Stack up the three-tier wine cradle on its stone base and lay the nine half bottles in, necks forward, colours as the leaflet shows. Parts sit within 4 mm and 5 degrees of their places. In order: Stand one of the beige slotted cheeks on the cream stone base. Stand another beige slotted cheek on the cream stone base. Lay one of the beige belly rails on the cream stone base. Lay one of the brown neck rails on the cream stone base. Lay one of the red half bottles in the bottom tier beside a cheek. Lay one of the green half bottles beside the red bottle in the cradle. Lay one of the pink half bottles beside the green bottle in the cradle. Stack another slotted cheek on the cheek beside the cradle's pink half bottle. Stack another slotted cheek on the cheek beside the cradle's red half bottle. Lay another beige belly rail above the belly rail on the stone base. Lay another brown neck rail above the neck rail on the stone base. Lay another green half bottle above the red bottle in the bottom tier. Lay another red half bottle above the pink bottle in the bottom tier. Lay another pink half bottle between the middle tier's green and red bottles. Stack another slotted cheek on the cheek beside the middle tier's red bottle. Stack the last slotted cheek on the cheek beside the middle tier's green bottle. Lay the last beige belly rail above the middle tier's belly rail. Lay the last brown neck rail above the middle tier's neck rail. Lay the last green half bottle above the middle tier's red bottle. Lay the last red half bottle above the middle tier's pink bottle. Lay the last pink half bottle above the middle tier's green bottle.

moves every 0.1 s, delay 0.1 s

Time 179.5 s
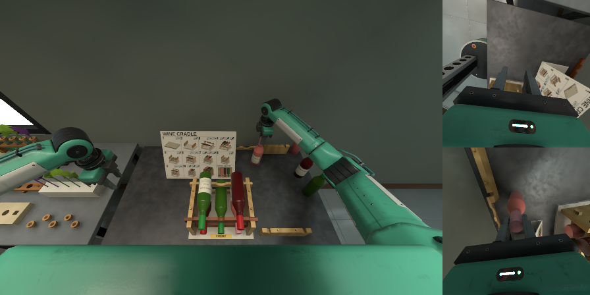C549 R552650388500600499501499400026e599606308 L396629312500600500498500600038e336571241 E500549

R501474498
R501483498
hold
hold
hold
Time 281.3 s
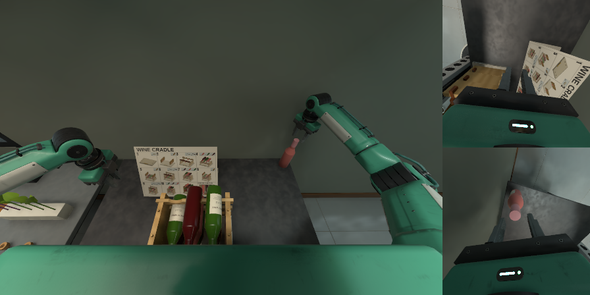C549 R598646386500600500545500411049e624598296 L396629313500600500499500600022e336570242 E500549

R501518500
R501510499
R500504499
R500501498
hold
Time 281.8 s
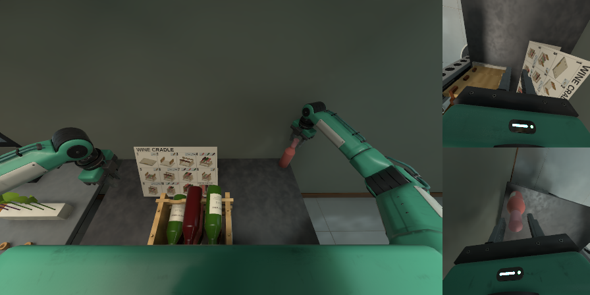C549 R598653386500600500545500411049e623600295 L396629313500600500499500600022e336570242 E500549

hold
R500499499500500500460
R500499499500500500460
R500499499500500500466
hold
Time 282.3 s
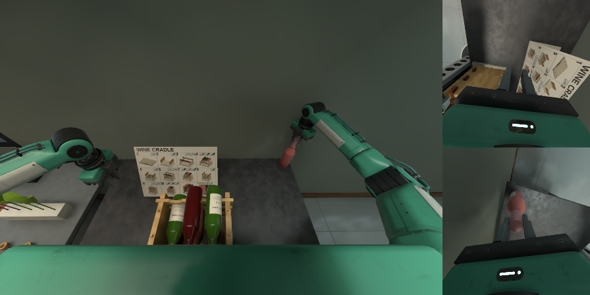C549 R598653386500600500545500411027e623600295 L396629313500600500499500600022e336570242 E500549

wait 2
R501491498
R500484495
R500476485
R499473475
R500478473
